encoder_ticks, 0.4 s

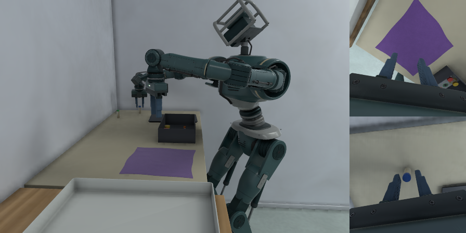R joints 72 77 -80 43 -95 79 -103, 362 -739 879, -5 -14 -99, -94 34 0, 33. L joints 98 26 -86 69 -86 100 -136, 560 159 1045, 0 0 -100, 0 -100 0, 45. Torso joints 380. Base. Camera 895 1083 1284, -39 -88 -25, -91 41 0
2863,2919,1133,2536,965,2947,879,33,3167,2348,1075,2839,1072,3187,498,45,380,0,0,2048

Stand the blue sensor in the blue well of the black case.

2845,2911,1131,2526,978,2930,877,30,3167,2348,1075,2838,1072,3187,498,45,380,0,0,2048
